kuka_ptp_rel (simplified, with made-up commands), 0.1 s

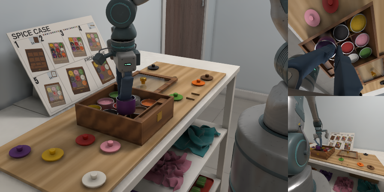R joints -37 20 115 -6 44 163, 419 273 915, 6 -5 -100, 86 -51 8, 4. Torso joints 107. Base. Camera -175 806 1270, 63 -66 -41, -72 -69 0

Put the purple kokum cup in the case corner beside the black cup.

PTP_REL {A1 -0.18, A2 0.23, A3 0.08, A4 -0.04, A5 -0.30, A6 0.22}
GRIP(0.4)
